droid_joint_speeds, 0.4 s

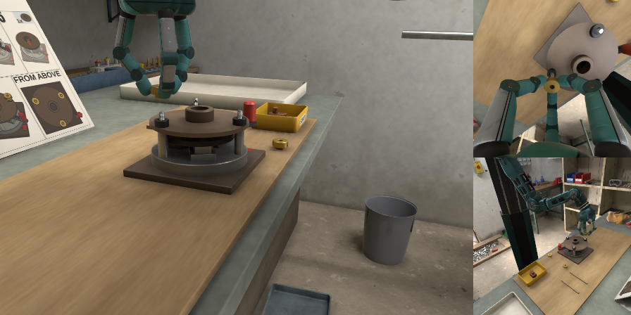R joints -43 21 92 -8 -73 -169, 440 317 146, 0 0 -100, -85 -53 0, 22, tips 0 -20 152, 17 10 152, -16 9 152. Torso joints 842. Base. Camera 21 681 237, 58 -74 -34, -78 -62 2

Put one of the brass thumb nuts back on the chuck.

[0.01, -0.01, -0.02, 0.01, 0.02, 0.00, 0.95, 0.000, 0.000, 0.000, 0.000, 0.000, 0.000, 0.000, 0.000, 0.000, 0.000, 0.000, 0.000, 0.000]
